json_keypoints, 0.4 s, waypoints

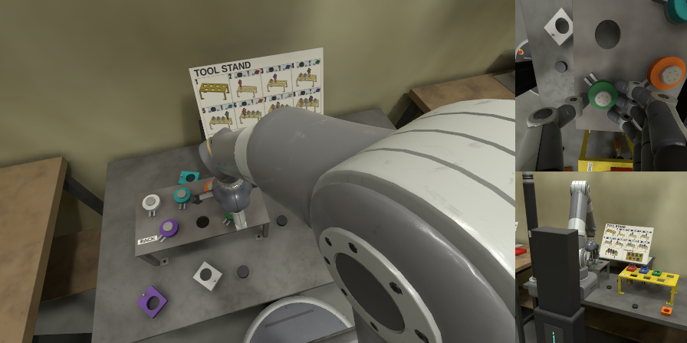R 516 136 180, 0 0 -100, 100 2 0, 43, tips 0 -32 175, 30 30 178, 0 35 178, -30 24 176. Base. Camera 222 151 839, 52 -14 -84, -27 -96 0
{"arm": {"points": [516.1, 135.8, 300.1, 484.5, 135.1, 180.1, 547.5, 136.4, 180.1], "thumb": [0.0, -31.7, 175.3], "index": [30.3, 30.0, 177.6], "middle": [0.0, 34.6, 178.0], "ring": [-30.3, 23.6, 176.0]}, "base": [0.0, 0.0, 0.000]}

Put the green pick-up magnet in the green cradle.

{"arm": {"points": [516.2, 135.9, 307.5, 492.2, 135.4, 187.6, 539.8, 136.4, 187.5], "thumb": [0.0, -11.4, 169.2], "index": [30.3, 18.0, 174.6], "middle": [0.0, 17.5, 174.0], "ring": [-30.3, 19.7, 175.0]}}
